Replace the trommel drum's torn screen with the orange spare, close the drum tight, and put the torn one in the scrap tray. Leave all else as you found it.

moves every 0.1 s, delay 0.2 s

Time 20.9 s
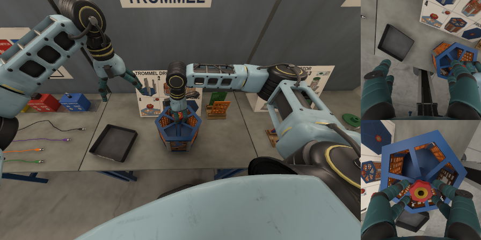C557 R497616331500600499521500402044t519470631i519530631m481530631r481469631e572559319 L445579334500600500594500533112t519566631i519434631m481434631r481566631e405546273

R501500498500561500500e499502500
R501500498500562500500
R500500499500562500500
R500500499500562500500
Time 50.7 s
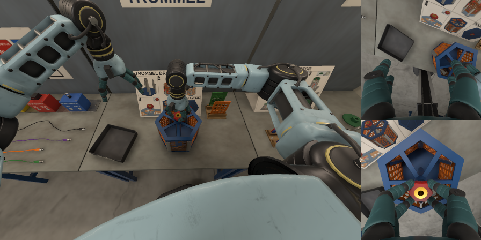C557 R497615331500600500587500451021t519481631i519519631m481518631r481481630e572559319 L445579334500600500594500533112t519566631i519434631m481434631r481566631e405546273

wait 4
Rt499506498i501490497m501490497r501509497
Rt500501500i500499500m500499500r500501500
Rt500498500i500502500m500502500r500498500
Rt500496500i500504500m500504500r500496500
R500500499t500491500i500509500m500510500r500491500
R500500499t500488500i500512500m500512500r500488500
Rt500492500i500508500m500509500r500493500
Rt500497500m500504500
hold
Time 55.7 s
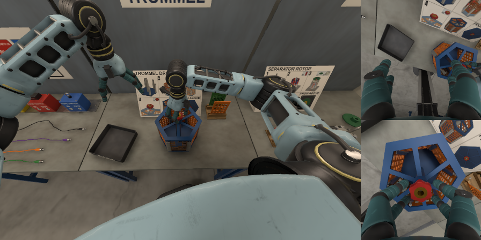C557 R497614332501600500567500574045t519469631i519531631m481530631r481469631e572569318 L445579334500600500594500533112t519566631i519434631m481434631r481566631e405546273

R500499499
hold
hold
Rt500505500i500495500m500495500r500504500
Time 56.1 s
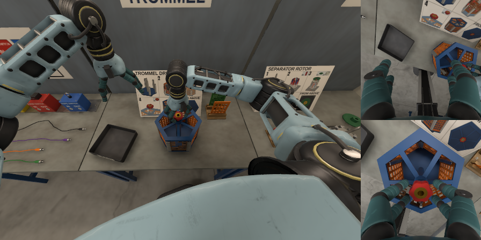C557 R497615332500600499586500551045t519469631i519531631m481530631r481469631e571570317 L445579334500600500594500533112t519566631i519434631m481434631r481566631e405546273

Rt500512500i500488500m500488500r500512500
Ri500488500
Rt500503499i500495499m500495499r500505499
Rt500510497i500485495m500485495r500514496
Rt500516494i500477490m500476490r500523491
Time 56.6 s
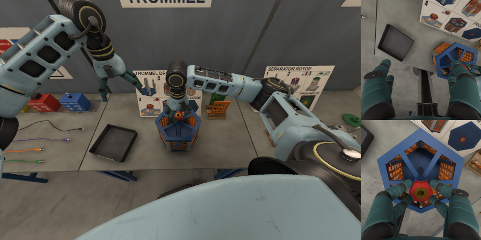C557 R497615332500600500586500551028t519479631i519523631m481522632r481477631e571570317 L445579334500600500594500533112t519566631i519434631m481434631r481566631e405546273

Ri500476490m500476490r500524491
Rt499513495i500479492m500479491r500521492
Rr500520492
Ri500480492m500480492
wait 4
R501499499500499500500
R501499498500491500500
R501498498500480500500e500493502
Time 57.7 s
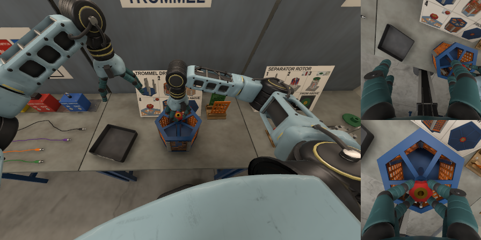C557 R497615332501600499586500551021t519482630i519519630m481518630r481481630e571570317 L445579334500600500594500533112t519566631i519434631m481434631r481566631e405546273

R500498498500463500500t500514495i500478491m500478491r500522491
R500498498500450500500t500516494i500475489m500475489r500525489
R500498498500442500500t500517493i500472487m500472487r500527487
R500498498500440500500
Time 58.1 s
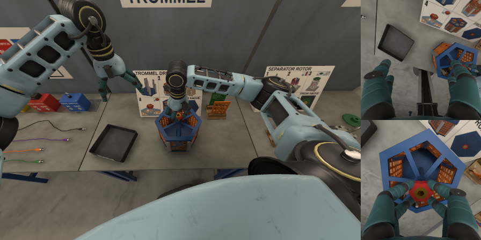C557 R497615332501600500573500568021t519482630i519519630m481518630r481481630e572568317 L445579334500600500594500533112t519566631i519434631m481434631r481566631e405546273

R500498498500439501500i500473487m500474487
R500498498500438501500i500474488r500526488
R500498498500438500500e500492502
R500498498500438500500t499515494m500475488r500525488
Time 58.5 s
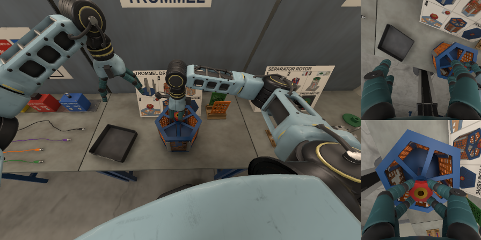C557 R497615332501600500511500599020t519482630i519519630m481518630r481481630e572567318 L445579334500600500594500533112t519566631i519434631m481434631r481566631e405546273

R500497498500439500500
R500497498500439500500
R500497498500439500500
R500498498500438500500
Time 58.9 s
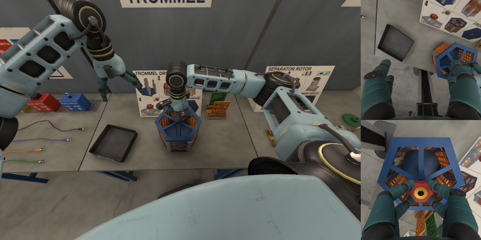C557 R497615332500600500440500580020t519482630i519519630m481518630r481481630e572565318 L445579334500600500594500533112t519566631i519434631m481434631r481566631e405546272

R500498498500438500500
R500497498500438500500e498492502
R499497498500439500500
R499497498500439500500
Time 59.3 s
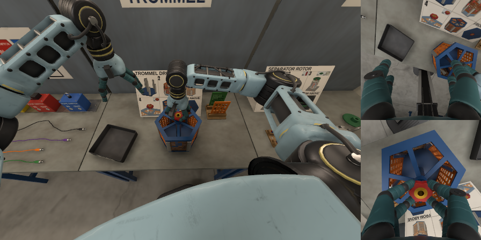C557 R496615331500600501402500517020t519482630i519519630m481518630r481481630e572564318 L445579334500600500594500533112t519566631i519434631m481434631r481566631e405546272

R500497498500439500500
R500497498500438500500
R500497498500438500500
R500497498500439500500
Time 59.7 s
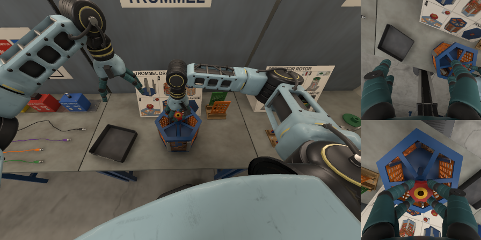C557 R496615331499600500411499454020t519482630i519519630m481518630r481481630e572562319 L445579334500600500594500533112t519566631i519434631m481434631r481566631e405546272

R500497498500439500500e497493502
R500497498501439500500
R500496498501438500500
R500496498501438500500
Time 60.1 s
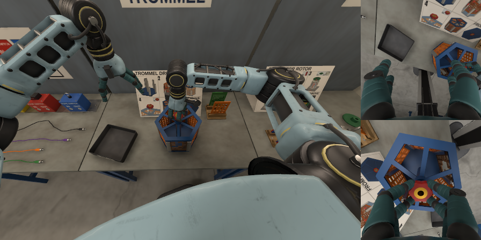C557 R497614331499600499475499403020t519482630i519519630m481518630r481481630e573561319 L445579334500600500594500533112t519566631i519434631m481434631r481566631e405546272

R500497498500438500500
R500500498500440500500
R500500499500448500500
R500500499500459500500
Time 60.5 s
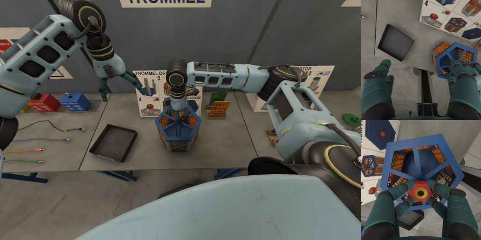C557 R497613331500600500548500412020t519482630i519519630m481518630r481481630e573559319 L445578334500600500594500533112t519566631i519434631m481434631r481566631e405546273

R500499499500475500500
hold
hold
hold
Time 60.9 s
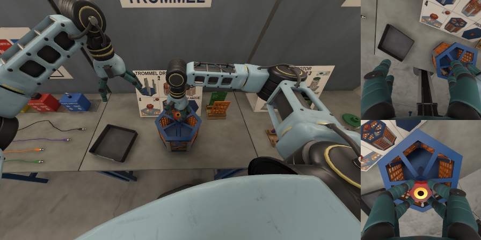C557 R497614331500600499586500449020t519482630i519519630m481518630r481481630e572559319 L445579334500600500594500533112t519566631i519434631m481434631r481566631e405546273

hold
R500499499
R500497499
R500496499
R500495498e499494501
R500494498
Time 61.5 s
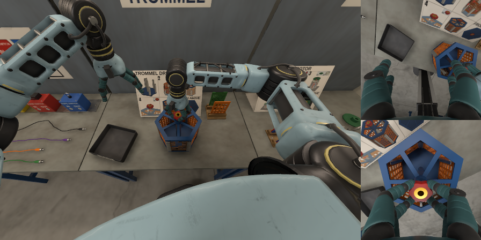C557 R497613331500600499587500451020t519482630i519519630m481518630r481481630e572559319 L445579334500600500594500533112t519566631i519434631m481434631r481566631e405546273

R500493499
R500493499
R500493499
R500493498
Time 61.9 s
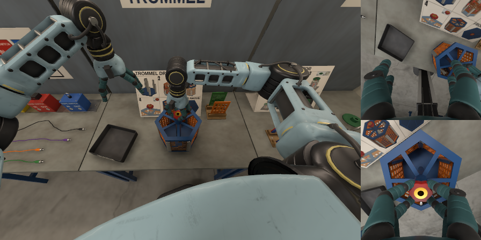C557 R497612331500600499587500451020t519482630i519519630m481518630r481481630e573558320 L445579334500600500594500533112t519566631i519434631m481434631r481566631e405547273

R500494498
R500493498
R500493499
R500492499
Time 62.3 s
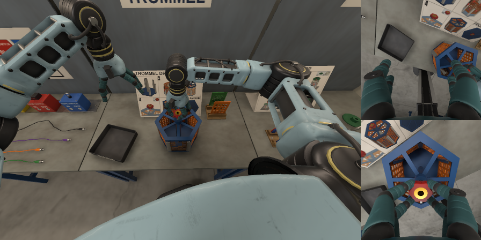C557 R497610331500600499587500451020t519482630i519519630m481518630r481481630e573557320 L445579334500600500594500533112t519566631i519434631m481434631r481566631e405547273

R500492499
R500493498
R500494498
R500496499
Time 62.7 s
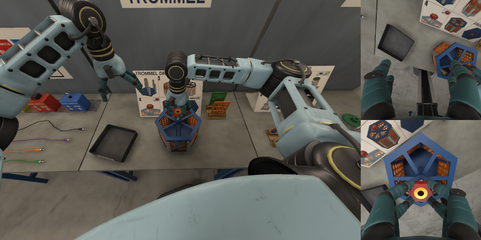C557 R497607331500600499587500451020t519482630i519519630m481518630r481481630e572556320 L445579334500600500594500533112t519566631i519434631m481434631r481566631e405547273

R500497499
hold
hold
hold
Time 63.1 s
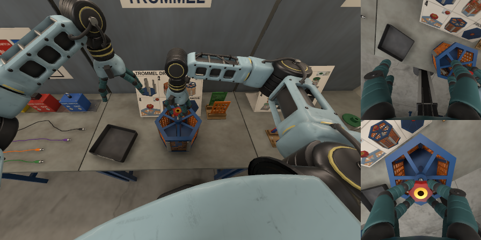C557 R497606331500600499587500451020t519482630i519519630m481518630r481481630e572555320 L445579334500600500594500533112t519566631i519434631m481434631r481566631e405547273

R508500496500503500500
R516500494500507500500
R527501490500511500500
R533501489500513500500
R537502488500515500500
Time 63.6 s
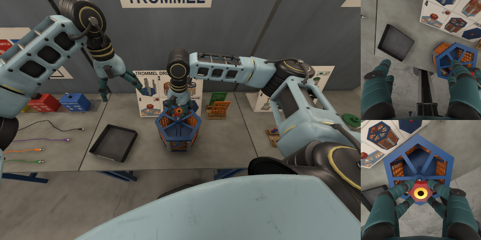C557 R499606331500600499586500450020t519482630i519519630m481518630r481481630e575555319 L445579334500600500594500533112t519566631i519434631m481434631r481566631e405547273

R538502489500516499500
R538503489500516499500
R538504488500516499500
R537507486499516499500
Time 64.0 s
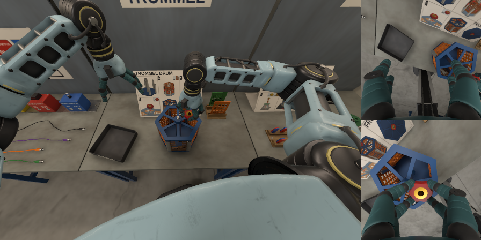C557 R511607327499600500576500434020t519482630i519519630m481518630r481481630e586556314 L445579334500600500594500533112t519566631i519434631m481434631r481566631e405547273

R537509486499517499500
R535514487499517500500
R533519487500517500500
R530523487500517499500
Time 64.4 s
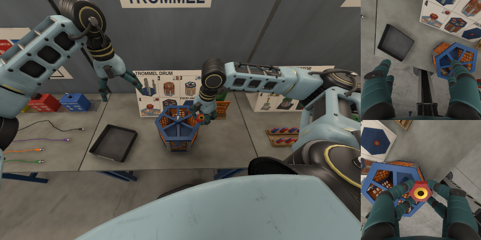C557 R524609323500600500561500421020t519482630i519519630m481518630r481481630e599555305 L445579334500600500594500533112t519566631i519434631m481434631r481566631e405547273

R529524487500517499500
R527525487500516499500
R525526487500516500500
R521528486500515500500
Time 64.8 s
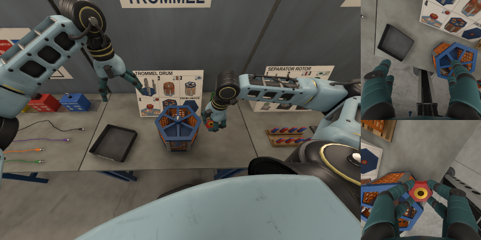C557 R535617319500600500543500410020t519482630i519519630m481518630r481481630e608555296 L445579334500600500594500533112t519566631i519434631m481434631r481566631e405547273

R516529485500515500500
R508531484500514500500
R501533483500513500500
R495535483500513499500
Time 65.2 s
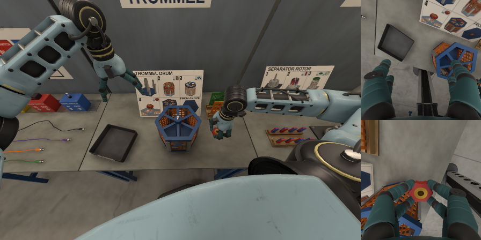C557 R543627315499600500525500403020t519482630i519519630m481518630r481481630e613555288 L445579334500600500594500533112t519566631i519434631m481434631r481566631e405547273

R492536484500512499500
R490535484500510500500r500526487
R490535484500508500500
R489535482e487517514
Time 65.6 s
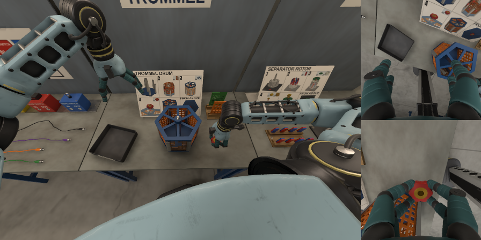C557 R543639309500600500510500400020t519482630i519519630m481518630r481481630e612558290 L445579334500600500594500533112t519566631i519434631m481434631r481566631e405547273

R489535482500503500500
R490533484
R492531488
R494528491
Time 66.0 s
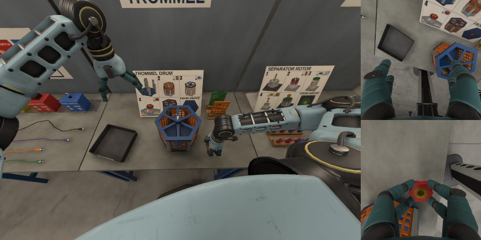C557 R539652304500600499502499400020t519482630i519519630m481518630r481481630e607564294 L445579334500600500594500533112t519566631i519434631m481434631r481566631e405546273

R496524494
R498515497
hold
hold
